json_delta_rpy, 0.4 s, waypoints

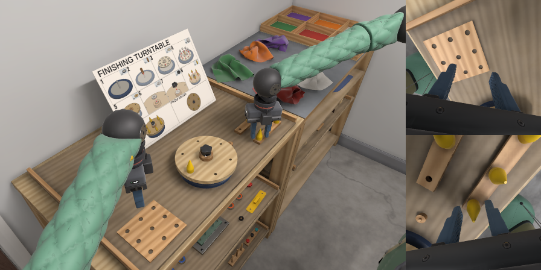R 678 -77 46, -1 0 -100, -50 -86 1, 38. L 643 402 133, 0 1 -100, 93 -36 0, 55. Camera 162 564 761, 59 -45 -67, -61 -80 0

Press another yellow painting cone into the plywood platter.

{"right": {"position": {"x": -0.1, "y": -0.8, "z": -7.4}, "rotation": {"roll": 0.0, "pitch": -0.1, "yaw": 0.0}}, "left": {"position": {"x": -0.4, "y": -0.3, "z": 0.5}}}
